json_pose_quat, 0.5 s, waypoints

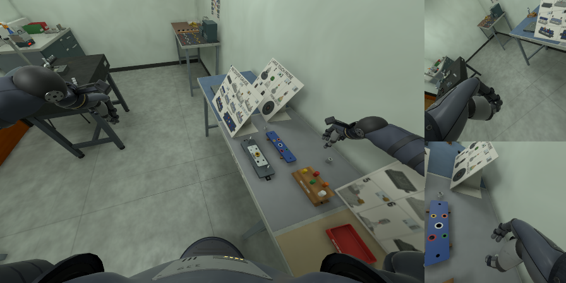R 556 -540 165, 2 1 -100, 90 -44 1, 38, tips 15 20 125, 23 73 126, 6 73 126, -10 40 66, -21 39 60. L 518 360 331, 0 -1 -100, -99 -17 0, 0, tips 15 -45 123, 24 -50 125, 6 -51 125, -10 -43 56, -22 -42 51. Base. Head 0 50. Camera 127 0 677, 64 0 -76, 0 -100 0
{"right": {"position": [0.556, -0.540, 0.165], "rotation": [0.001, 0.848, 0.530, 0.008], "gripper": 0.038, "thumb": [0.015, 0.020, 0.125], "index": [0.023, 0.073, 0.126], "middle": [0.006, 0.073, 0.126], "ring": [-0.010, 0.040, 0.066], "little": [-0.021, 0.039, 0.060]}, "left": {"position": [0.518, 0.360, 0.331], "rotation": [0.001, 0.766, -0.643, 0.004], "gripper": 0.000, "thumb": [0.015, -0.045, 0.123], "index": [0.024, -0.050, 0.125], "middle": [0.006, -0.051, 0.125], "ring": [-0.010, -0.043, 0.056], "little": [-0.022, -0.042, 0.051]}, "base": [0.000, 0.000, 0.000], "head": [-0.001, 0.871]}

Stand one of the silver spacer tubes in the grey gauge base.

{"right": {"position": [0.549, -0.640, 0.108], "rotation": [0.002, 0.906, 0.424, 0.001], "index": [0.023, 0.074, 0.126]}, "left": {"thumb": [0.017, -0.059, 0.117], "index": [0.021, -0.042, 0.122], "middle": [0.005, -0.044, 0.121], "little": [-0.021, -0.042, 0.051]}}
